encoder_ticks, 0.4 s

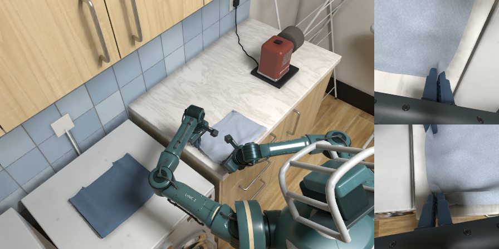R joints 89 -13 -90 83 -115 68 50, 407 245 917, 35 42 -84, 78 -63 1, 6. L joints 87 56 -82 85 87 -95 -105, 517 353 914, 3 0 -100, -74 68 -2, 3. Torso joints 322. Camera -328 339 2069, 64 4 -77, -2 -100 -7
3065,1904,1020,2998,736,2818,2619,6,3041,2689,1120,3012,3037,972,858,3,322

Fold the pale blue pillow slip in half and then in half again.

3075,1928,1036,3008,757,2819,2594,6,3057,2661,1125,2992,3033,954,865,0,321
